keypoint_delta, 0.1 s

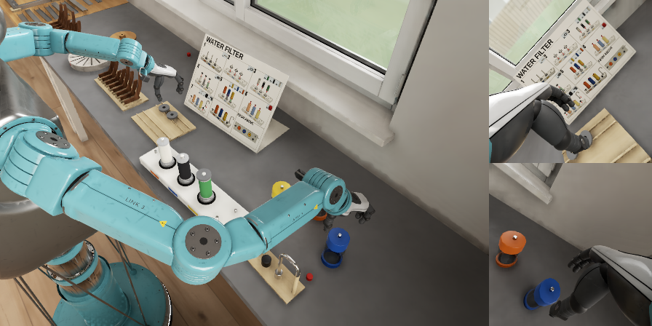R 248 756 505, -1 100 0, 94 1 33, 78, tips 15 1 124, 23 93 125, 7 93 126. L -273 784 1079, -1 100 0, -78 0 -63, 64, tips 15 -7 124, 24 -86 126, 7 -87 126. Base. Camera 948, 0 73 68, 100 0 0

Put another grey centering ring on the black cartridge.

R500500500504500501496500498t500500500i500500500m500500500 L490535527497500497503500503t500500500i500500500m500500500 B500500500
